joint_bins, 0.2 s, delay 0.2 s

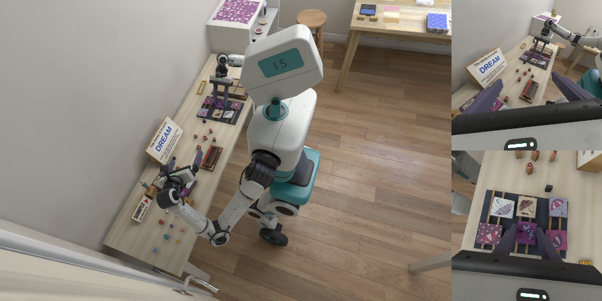R joints 49 52 -39 92 -88 94 -62, 475 -250 31, -2 46 -89, 100 4 -1, 51. L joints 24 44 28 119 -69 105 -4, 378 251 256, 30 -83 -47, -82 -47 31, 128. Torso joints 330. Base. Camera -103 641 1181, 30 -44 -85, -91 -39 -12

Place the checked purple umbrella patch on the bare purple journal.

129 129 129 129 129 129 129 88 128 128 128 128 128 128 128 255 128 128 128 128
